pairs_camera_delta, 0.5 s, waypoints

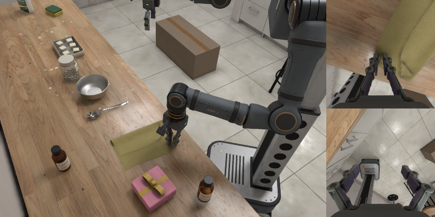R -64 -423 1346, -1 68 74, 22 -72 66, 106. L 34 128 1022, -8 75 66, -82 -42 38, 11. Camera 1768, 1 -68 -73

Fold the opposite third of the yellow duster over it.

R: position x=-1 y=+0 z=+0 | L: position x=-6 y=-2 z=+4 rotation rx=-0.1 ry=-0.2 rz=+0.2 grip=-4
